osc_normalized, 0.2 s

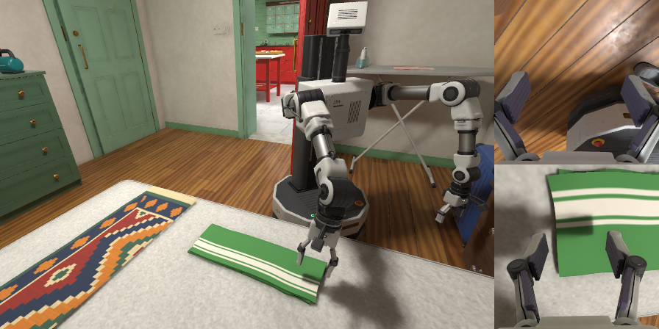R 696 -512 571, 7 -23 -97, -72 -68 11, 64. L 563 248 407, 0 0 -100, 0 -100 0, 96. Camera 1101 -828 1122, -85 29 -45, 33 94 -3

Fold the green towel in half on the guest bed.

[0.001, -0.007, -0.022, 0.000, 0.000, 0.000, -0.33, 0.000, 0.000, 0.000, 0.000, 0.000, 0.000, -1.00]
